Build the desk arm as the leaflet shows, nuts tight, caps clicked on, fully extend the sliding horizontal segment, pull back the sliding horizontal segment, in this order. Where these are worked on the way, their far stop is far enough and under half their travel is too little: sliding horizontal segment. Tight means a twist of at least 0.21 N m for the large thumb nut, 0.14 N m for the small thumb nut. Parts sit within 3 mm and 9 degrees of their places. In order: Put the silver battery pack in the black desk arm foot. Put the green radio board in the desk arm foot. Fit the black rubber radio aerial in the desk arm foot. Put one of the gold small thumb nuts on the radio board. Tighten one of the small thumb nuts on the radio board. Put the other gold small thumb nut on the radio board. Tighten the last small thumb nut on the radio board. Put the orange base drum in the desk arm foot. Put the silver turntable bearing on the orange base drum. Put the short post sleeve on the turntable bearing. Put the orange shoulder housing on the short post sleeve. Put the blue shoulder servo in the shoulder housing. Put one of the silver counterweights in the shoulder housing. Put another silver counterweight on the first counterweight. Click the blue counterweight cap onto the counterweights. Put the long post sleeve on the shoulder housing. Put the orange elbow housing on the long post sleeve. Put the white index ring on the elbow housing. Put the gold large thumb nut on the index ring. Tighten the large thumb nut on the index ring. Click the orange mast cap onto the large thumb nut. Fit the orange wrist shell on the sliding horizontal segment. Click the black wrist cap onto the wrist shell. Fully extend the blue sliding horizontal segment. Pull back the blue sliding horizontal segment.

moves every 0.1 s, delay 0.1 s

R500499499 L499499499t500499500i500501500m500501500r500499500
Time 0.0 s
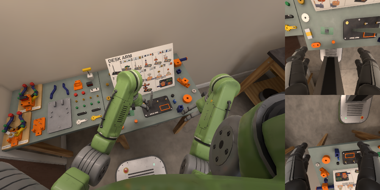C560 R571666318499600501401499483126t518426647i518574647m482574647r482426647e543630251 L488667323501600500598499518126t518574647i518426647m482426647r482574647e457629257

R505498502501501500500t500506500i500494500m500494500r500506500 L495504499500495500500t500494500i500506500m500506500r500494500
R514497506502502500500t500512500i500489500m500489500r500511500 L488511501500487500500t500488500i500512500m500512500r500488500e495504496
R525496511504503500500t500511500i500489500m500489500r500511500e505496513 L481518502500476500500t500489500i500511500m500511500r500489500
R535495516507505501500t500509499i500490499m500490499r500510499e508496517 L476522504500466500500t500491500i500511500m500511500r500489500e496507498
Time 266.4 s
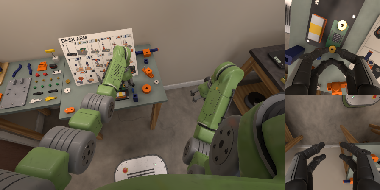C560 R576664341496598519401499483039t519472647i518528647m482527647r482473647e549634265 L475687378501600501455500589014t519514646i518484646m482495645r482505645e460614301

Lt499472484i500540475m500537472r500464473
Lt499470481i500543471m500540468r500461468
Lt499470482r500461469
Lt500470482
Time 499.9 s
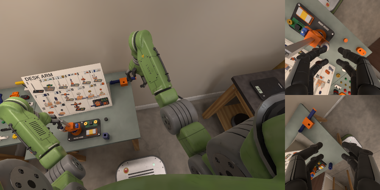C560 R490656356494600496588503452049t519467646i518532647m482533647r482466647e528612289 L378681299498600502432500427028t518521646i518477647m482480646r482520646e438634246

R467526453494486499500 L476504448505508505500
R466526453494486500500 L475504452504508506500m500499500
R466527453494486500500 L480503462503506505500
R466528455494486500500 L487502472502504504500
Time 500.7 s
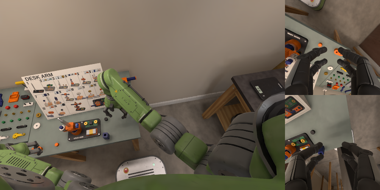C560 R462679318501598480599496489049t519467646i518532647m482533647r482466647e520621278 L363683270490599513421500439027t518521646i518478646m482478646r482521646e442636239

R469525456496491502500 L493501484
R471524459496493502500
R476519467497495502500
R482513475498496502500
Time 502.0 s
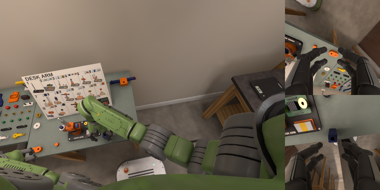C560 R446692296502596473600499504049t519467646i518532647m482533647r482466647e513625275 L360684266488598514420499440027t518521646i518478646m482478646r482521646e442636239

R503525500
R502521500
R501513499
hold
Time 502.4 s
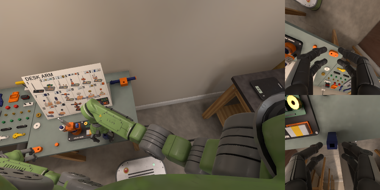C560 R446702296503596473600498504049t519467646i518532647m482533647r482466647e512627275 L360684266488598514420499440027t518521646i518478646m482478646r482521646e442636239

hold
hold
hold
hold
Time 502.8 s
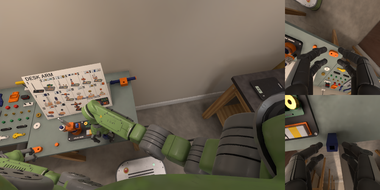C560 R446702296502596473600499504049t519467646i518532647m482533647r482466647e512627275 L360684266488598514420499440027t518521646i518478646m482478646r482521646e442636239

hold
Rt500505500i500494500m500494500r500505500
R502500499t500511500i500489500m500488500r500511500
Rt500512500i500488500m500487500r500512500
Rt500512500i500488500m500488500r500512500
Rt500504499i500494498m500493498r500506498
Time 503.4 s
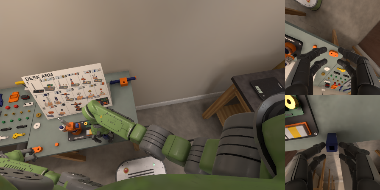C560 R446703296502596473600499504027t519479647i518522647m482522647r482477647e512627275 L360684266488598514420499440027t518521646i518478646m482478646r482521646e442636239

R501500500t500514494i500479491m500479491r500520492
Rt500525488i500464481m500467482r500532483
Rt500528485i500461478m500468480r500532481
Rt500529486m500477487r500523487
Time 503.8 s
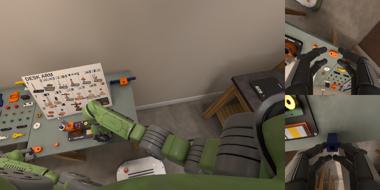C560 R446703296503596473600498504022t519481646i518519646m482504640r482494641e512627275 L360684266488598514420499440027t518521646i518478646m482478646r482521646e442636239

R501499499t500527487i500463480m500479488r500521488
Rt500526488i500464481m500481489r500520489
Rt499524489i500465482m500482489r500519490
Ri500466484m500483491r500518491
Rt500523490i500467484m500484491r500517491
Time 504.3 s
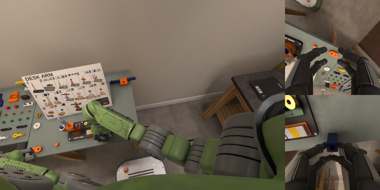C560 R446703296502596473600499504021t518482646i518519646m482504641r482493641e512627275 L360684266488598514420499440027t518521646i518478646m482478646r482521646e442636239

Rt500522491i500468485r500517492
R500493500t500521491i500469485m500486492r500515492
R499481502500501500500t500520491i500470486m500486493r500514493
R494469510500506500500t500520492i500471488m500488494r500513494
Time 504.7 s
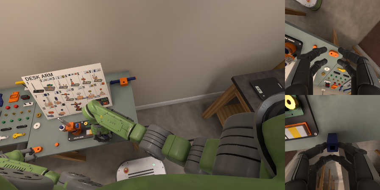C560 R446701296502596473600499504022t518482646i518519646m482504641r482493642e512627275 L360684266488598514420499440027t518521646i518478646m482478646r482521646e442636239

R488462521500513500500t500519492i500472488r500512494
R478458528500521500500m500489494
R470456528499528500500t500518493i500473489r500511495
R464456524499533500500i500474489m500490495
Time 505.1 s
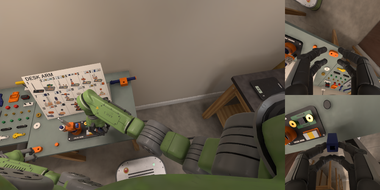C560 R439686305496596473598499482022t518482646i518519646m482504642r482493642e506621281 L360684266488598514420499440027t518521646i518478646m482478646r482521646e442636240

R460456518500537500500
R458456512501539500500t500517493m500491495r500510495
R458455508501540500500i499475490
R458454505500539500500i499476490m500492496r500509496
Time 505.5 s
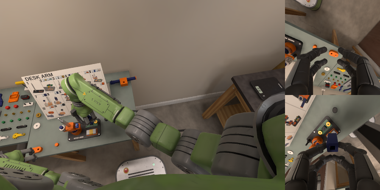C560 R422668312484596478576498435022t518481646i518519646m482504642r482493642e497613285 L361684266488598514420499440027t518521646i518478646m482478646r482521646e442636239

R457454502500538501500t500516494i499476490
R457456497500534501500
R460459490500529501500
R466468485500522501500
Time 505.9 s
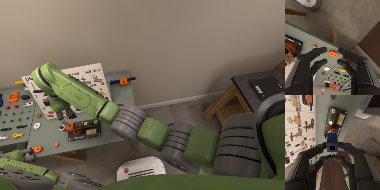C560 R404650313475596489535498406022t518481646i518519646m482505642r482493642e486603285 L361684266488598514420499440027t518521646i518478646m482478646r482521646e442636239

R475482485501514500500i499477491m500493497r500508497
R485494489501507500500i499477491
R494498494i499478491
R500500498500501501500t500515494i499478491r500507496
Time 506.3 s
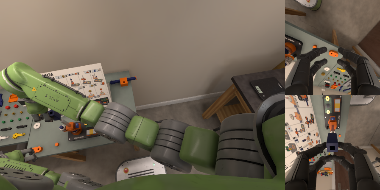C560 R394644308474596494517499401022t518481646i518519646m482505642r482493642e481598283 L361684266488598514420499440027t518521646i518478646m482478646r482521646e443636240

R502498500
Ri499479492m500494497r500506497
Ri499478492
Ri499478491m500493496r500507497
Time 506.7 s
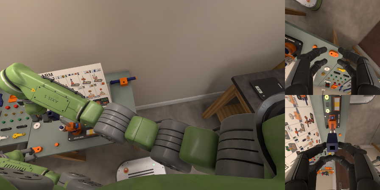C560 R394644308473596494517499401022t518481646i518519646m482505642r482493642e481599282 L361684266488598514420499440027t518521646i518478646m482478646r482521646e442636239

Ri499478491
Ri499478491
Ri499478491m500493497
R502499499i499478491
R503501499i498478491
R504504500500500499500i498478491
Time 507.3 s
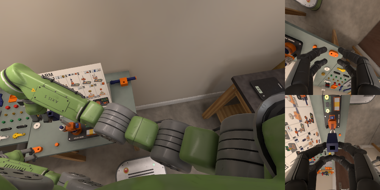C560 R394644308473596494517499401022t518481646i518519646m482505642r482493642e481599282 L361684266488598514420499440027t518521646i518478646m482478646r482521646e443636239

R504509500i498478491
R503512500i498478491
R503514499i498478491
R502514499i498478491
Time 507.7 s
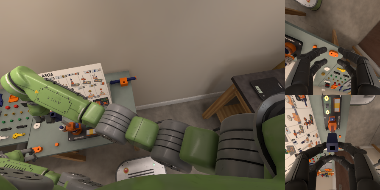C560 R395649308474596494517499401022t518481646i518519646m482505642r482493642e482601283 L361684266488598514420499440027t518521646i518478646m482478646r482521646e443636239

R502512498i498478491
R502509499i498478491
R502507499i498478491
R502507500i498478491
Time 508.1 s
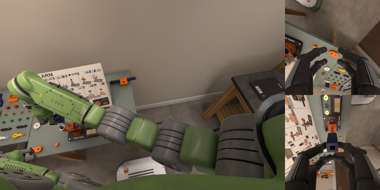C560 R395653308474596494517498401022t518481646i518519646m482505642r482493642e482603282 L361684266488598514420499440027t518521646i518478646m482478646r482521646e443636239

R501510499i498478491
R501516499i498478491
R501522499i498478491
R501527499i498478491
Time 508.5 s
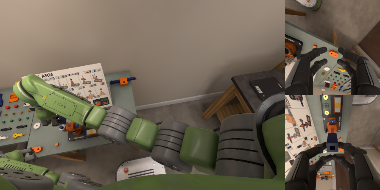C560 R395660308474596494517498401022t518481646i518519646m482505642r482493642e482605282 L361684266488598514420499440027t518521646i518478646m482478646r482521646e443636239

R501528499i498478491
R502526499i498478491
R502521500i498478491
R502515499i498478491
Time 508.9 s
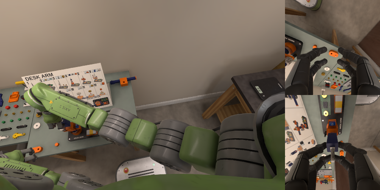C560 R395671308474596494517498401022t518481646i518519646m482505642r482493642e482607282 L361684266488598514420499440027t518521646i518478646m482478646r482521646e443636239

R501509499i497478491
R501507499i497478491
R501504499i497478491
Ri497478491
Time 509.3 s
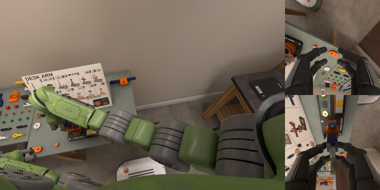C560 R395674308474596494517498401022t518481646i518519646m482505642r482493642e482607282 L361684266488598514420499440027t518521646i518478646m482478646r482521646e443636239

R502501499t501515494i497478491
R502502499i497478491
R502503499i497478491
Rt500515494i497478491
